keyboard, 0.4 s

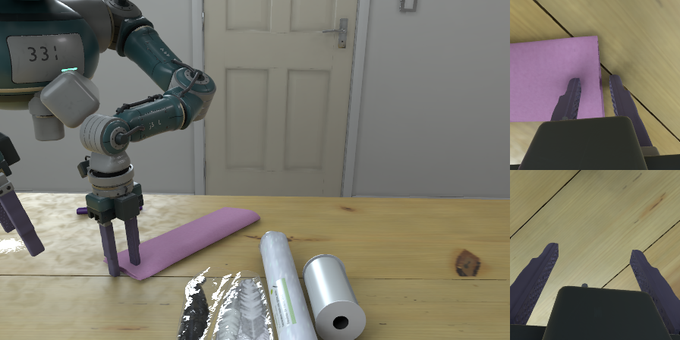R -308 315 613, 22 95 21, 70 0 -72, 80. L -210 438 752, 5 100 6, -63 8 -77, 31. Camera 452, 1 33 94, 100 -2 0

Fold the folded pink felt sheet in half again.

L> x17
